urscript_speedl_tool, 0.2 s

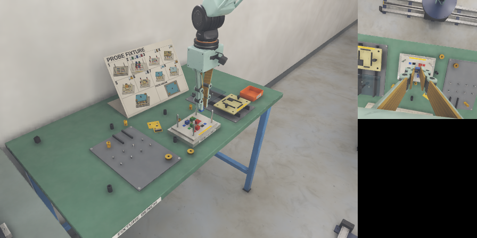R 101 550 906, 0 100 -1, -67 -1 -74, 17. Base. Camera 710, 1 57 82, 100 -1 0

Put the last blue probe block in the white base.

speedl(in_tool([-0.005, -0.059, 0.169, -0.01, -0.01, 0.05]), a=5)
rq_move(245)
set_base([0.000, 0.000, 0.00])
